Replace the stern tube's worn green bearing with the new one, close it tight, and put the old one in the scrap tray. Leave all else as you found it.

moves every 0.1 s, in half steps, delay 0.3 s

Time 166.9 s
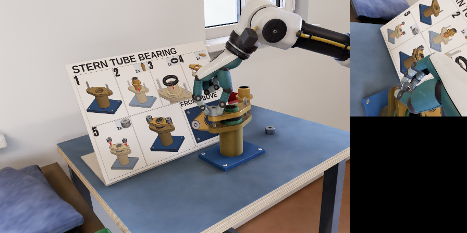C520 R518560422500600499403500524013t526533624i524561625m504561624r490543556l478542551e618534407

R503494507500482498500i496475488
R503494507500482500500
hold
Ri497473487
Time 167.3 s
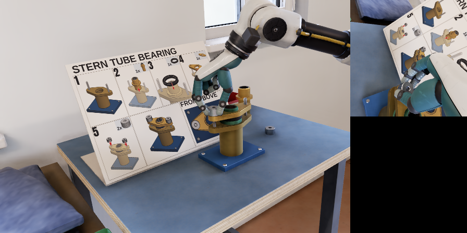C520 R518560422500600499402500519013t526533624i524561625m504561625r490543556l478542551e618532409

hold
hold
R499496506502492498500i495476489
R499496506502486498500
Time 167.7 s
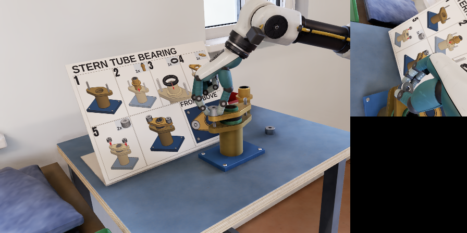C520 R518560422500600499401500512014t526533624i522562625m504561625r490543556l478542551e620529413

R499496508500484498500
R499496508500484498500i499471485m500477486
hold
R499496508502496500500t491548469i498472486
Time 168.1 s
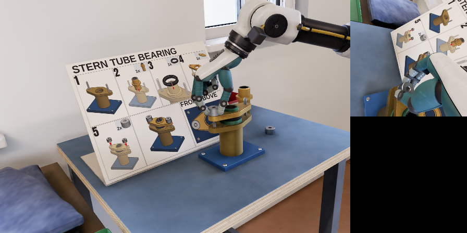C520 R518560422500600499400500507014t525533624i519563625m505562625r490543556l478542551e619529414

Ri495479491m498476487
Ri494482492m498475486
R497498510502498498500t494546472i494484493m497476488
R495498507502484498500t503541478i495482492m497477489
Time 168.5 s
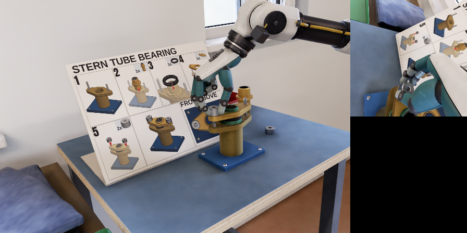C520 R518560422500600499400500499014t522532624i526559624m507563625r490543556l478542551e620526416

R493496503502470498500t502534484i496485494m498480491
R493496505502464500500t501528488i497488496m498484493
R495496503500462500500t497524491i497490497m501487495
R495496503500462500500t495522492i498491497m500490496
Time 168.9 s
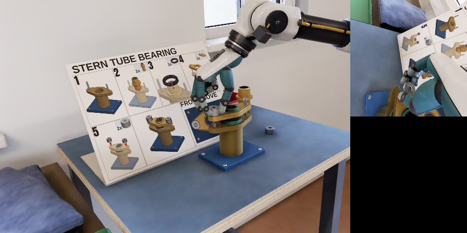C520 R518560422500600499400500495015t517532624i525560624m507566626r490543556l478542551e620526417

R496496501500462500500t493521493
R496496501502460500500t492520493i498491497m500492497
R496496501502460500500t492519493i498492497
R493496503500460500500i498493498
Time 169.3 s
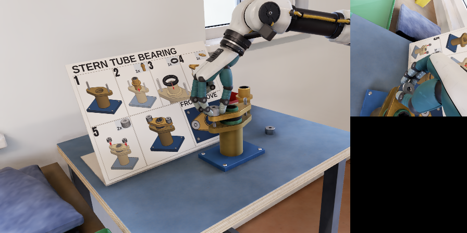C520 R518560422501600499405500468016t522531624i524561625m506564625r490543556l478542551e618521423

R493496503500462500500t493518493i499494498m501492497
R494496501500462500500t492518494
R494496501500462500500
R494496501500460500500m500492497
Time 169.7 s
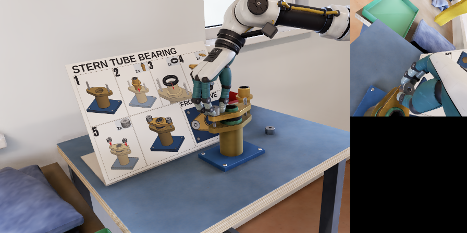C520 R518560422501600500418500443017t519530624i524560625m506564625r490543556l478542551e614519425

R492496501500460500500t493518494
R492496501500460500500i498495498m500492497
R492496501502462500500
R492496499502462502500
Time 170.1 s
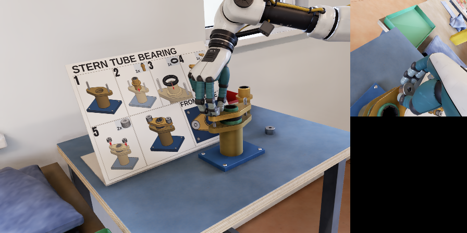C520 R518560422501600500436500423018t517530624i524560625m507565626r490543556l478542551e607520424

R490496499500460502500
R490496499500460500500
R488496498500460500500
R490496497500462500500
